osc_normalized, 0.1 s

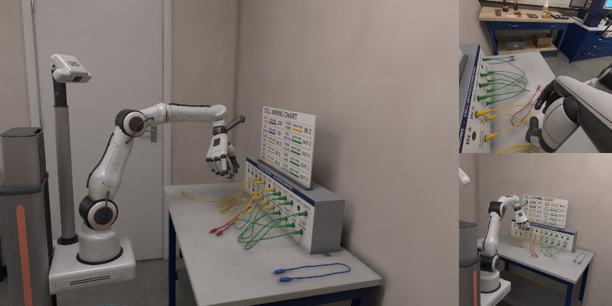R 620 14 186, 43 -12 -90, -67 -71 -22, 9, tips 25 45 154, 25 89 157, 9 62 106, -14 57 94, -30 55 85. Base. Camera 66 -1282 573, 37 91 -20, 93 -37 4

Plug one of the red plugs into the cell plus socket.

[-0.056, -0.047, -0.011, 0.013, -0.002, -0.114, 0.87, 0.000, 0.000, 0.000, 0.000, 0.000, 0.000, 0.000, 0.000, 0.000, 0.000, 0.000, 0.000, 0.000, 0.000, 0.000, 0.000, 0.000, 0.000]
